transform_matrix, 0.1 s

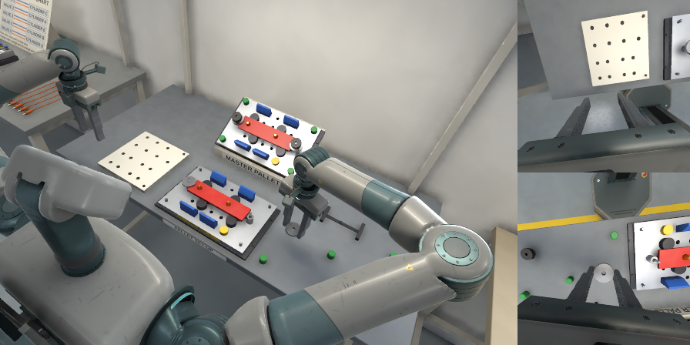R 502 -218 112, 0 0 -100, 26 97 0, 46. L 399 493 186, 0 0 -100, 0 -100 0, 66. Base. Camera -45 -347 867, 64 31 -71, 52 -85 9
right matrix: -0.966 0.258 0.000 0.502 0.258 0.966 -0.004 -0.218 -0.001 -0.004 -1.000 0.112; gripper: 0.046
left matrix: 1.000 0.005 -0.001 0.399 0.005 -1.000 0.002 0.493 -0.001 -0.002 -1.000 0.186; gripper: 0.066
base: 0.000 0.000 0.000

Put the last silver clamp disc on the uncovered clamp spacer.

right matrix: -0.966 0.257 0.000 0.501 0.257 0.966 0.005 -0.144 0.001 0.005 -1.000 0.113; gripper: 0.036
left matrix: 1.000 0.005 0.000 0.399 0.005 -1.000 0.001 0.493 0.000 -0.001 -1.000 0.186
